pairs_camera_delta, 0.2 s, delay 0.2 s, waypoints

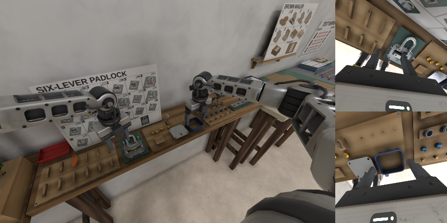R 138 39 631, 0 77 64, 88 -30 36, 91. L -190 122 503, 0 76 64, 71 -45 54, 55. Base. Camera 488, 0 -77 -64

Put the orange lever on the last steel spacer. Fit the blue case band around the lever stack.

R: position x=+0 y=-1 z=-1 rotation rx=-0.3 ry=-0.5 rz=-0.2 | L: position x=-100 y=+27 z=-17 rotation rx=-0.4 ry=-29.1 rz=-24.8 grip=+6 | base forward=+0 left=+0 turn_left=+0.0
